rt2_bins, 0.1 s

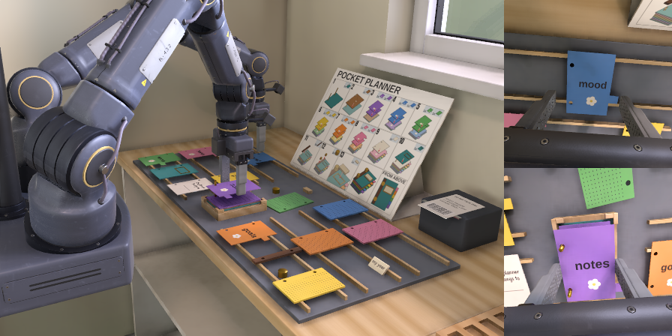R 442 2 71, 0 -1 -100, 0 -100 1, 69. L 632 258 68, 0 0 -100, 0 -100 0, 83. Base. Camera -88 -1059 552, 45 82 -35, 88 -48 1

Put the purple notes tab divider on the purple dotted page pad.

0 128 128 126 128 128 128 114 128 128 128 128 128 128 62 128 128 128
